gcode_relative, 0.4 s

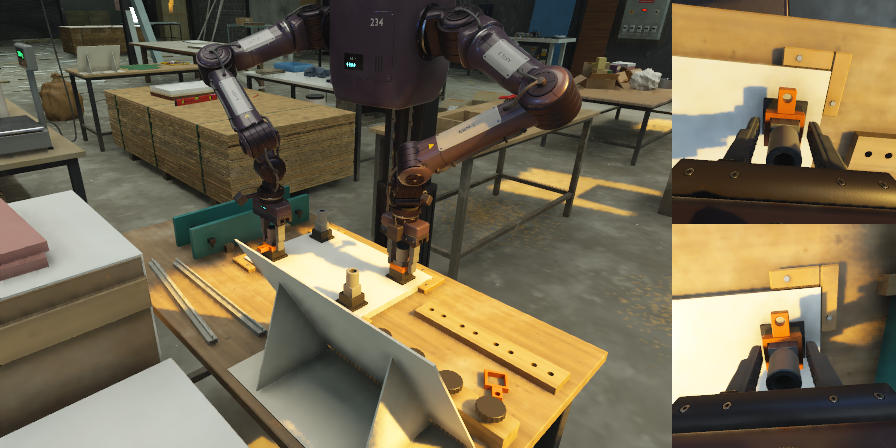R 383 -99 60, 0 0 -100, -13 -99 0, 49. L 251 221 59, 0 0 -100, 12 99 0, 53. Base. Camera 1128 744 625, -70 -58 -42, -65 76 1

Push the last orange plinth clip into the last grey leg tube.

T1 G91 G1 X0.0 Y0.0 Z0.0 A0.0 B0.0 C0.0 S64.9
T2 G91 G1 X0.0 Y0.2 Z-0.3 A0.0 B0.0 C0.0 S64.9
